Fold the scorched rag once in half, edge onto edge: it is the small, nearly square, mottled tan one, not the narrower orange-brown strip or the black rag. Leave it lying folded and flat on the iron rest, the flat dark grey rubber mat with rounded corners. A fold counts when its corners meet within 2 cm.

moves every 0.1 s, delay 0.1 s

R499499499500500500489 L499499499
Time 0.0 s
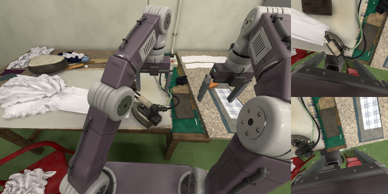C547 R568591329500600500600500495110e550542271 L507593347500600500600500495110e477557300

R499507512502500500500
R499519532505501500478
R499527545507501499500
R499529549508501499488
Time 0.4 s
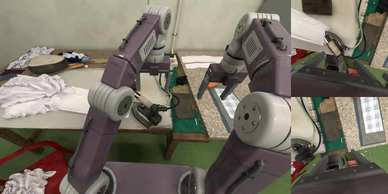C547 R568597340500600505600500494088e551543277 L507593347500600500600500495110e477557301

R499528550509500499500
R499528550510501499489
R499528550510501499500
R499528549509501500489
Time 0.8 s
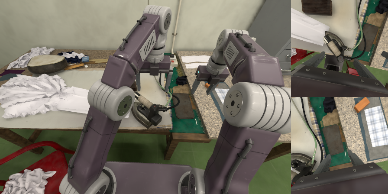C547 R568609358501599515600500493065e552546285 L507593346500600500600500495110e477557300

R500528549509501500500
R500528550510501499489
R499527550510501499500
R499527550510500499489
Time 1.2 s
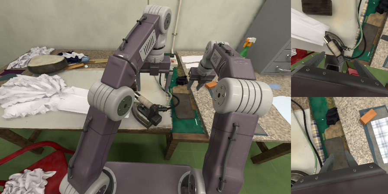C547 R568621379502597526600500492043e554553297 L507593346500600500600500495110e477557300

R499527549510500499500
R499526547510501499500
R499528543508501500500
R499531540
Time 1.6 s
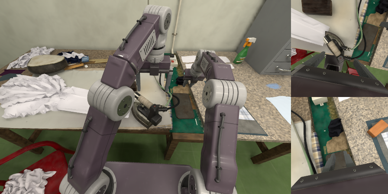C547 R568633399503593537600500491032e555564310 L507593346500600500600500495110e477557300

R500525528503500500500
R500512513502500499497
R500500503502500499497
hold
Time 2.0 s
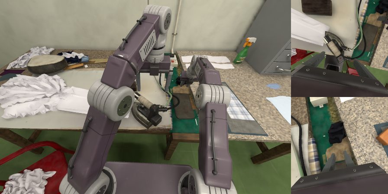C547 R568642408504592539600500491029e556576319 L507593346500600500600500495110e477557300

hold
hold
R499512497500499500500
R498523495500498500500
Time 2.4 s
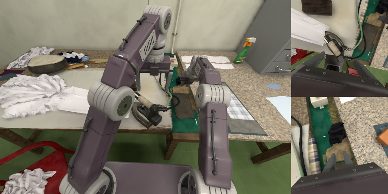C547 R568642409504592540600500491029e556576319 L507593346500600500600500495110e477557300

R498524495
R499519497
R499515498
R499511499
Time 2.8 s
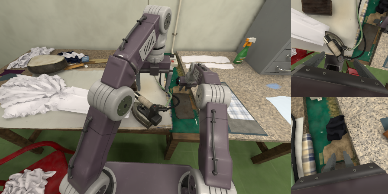C547 R568652407503592540600500493029e556576319 L507593346500600500600500495110e477557300

R499506499
R500501499
R500500499
hold
hold
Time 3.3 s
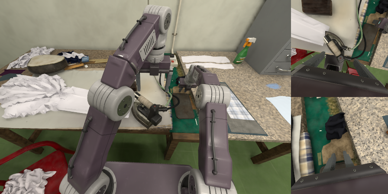C547 R568654408503592540600500493029e556576319 L507593346500600500600500495110e477557300

R500501499
R500501499500500500490
R500502499500500500490
R500502499500500500490
R499502499500500500495
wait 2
